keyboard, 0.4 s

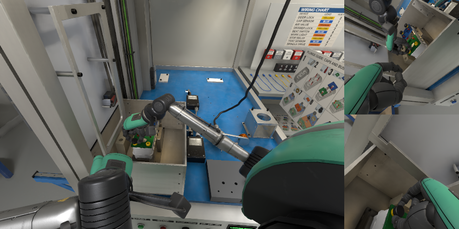R -140 458 442, -7 99 10, -99 -8 13, 9, tips 16 30 124, 15 62 125, 7 44 67, -10 40 59, -21 40 54. L -128 364 199, -35 93 7, 4 9 -100, 0, tips 33 -78 95, 29 -110 121, 5 -40 64, -10 -37 59, -22 -38 54. Base. Head -36 36. Camera 1437, 1 60 80, 100 -2 0

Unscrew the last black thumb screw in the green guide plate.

R> s1 i10 q41 j3 x9 index 1 0 0 middle 0 0 -3 ring -1 1 -2 little 0 1 -2
